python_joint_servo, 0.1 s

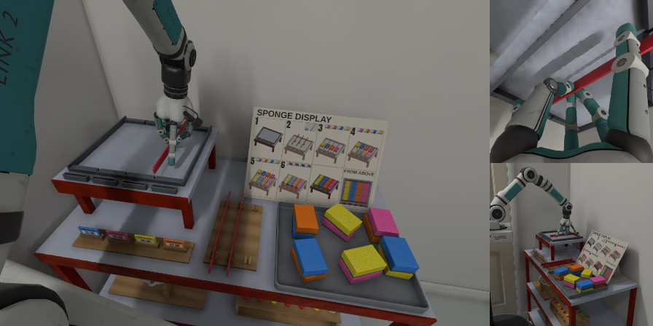R joints -16 38 92 13 49 -91, 617 203 197, -2 17 -98, -14 97 17, 0, tips 0 -6 144, 96 -31 142, 6 7 147, -5 7 147, -96 -31 142. Torso joints 759. Base. Camera 99 -156 596, 76 20 -62, 29 -96 5
arm.servo_j([-0.275, 0.669, 1.606, 0.232, 0.854, -1.594])
arm.gripper.move(0.000)
arm.move_thumb(0.000, -0.006, 0.144)
arm.move_index(0.096, -0.031, 0.142)
arm.move_middle(0.006, 0.007, 0.147)
arm.move_ring(-0.005, 0.007, 0.147)
arm.move_little(-0.096, -0.031, 0.142)
torso.move(0.759)
base.move(0.000, 0.000, 0.000)

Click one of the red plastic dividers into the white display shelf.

arm.servo_j([-0.277, 0.669, 1.610, 0.233, 0.850, -1.594])
arm.gripper.move(0.027)
arm.move_thumb(0.000, 0.020, 0.124)
arm.move_middle(-0.013, -0.018, 0.122)
arm.move_ring(0.014, -0.018, 0.122)
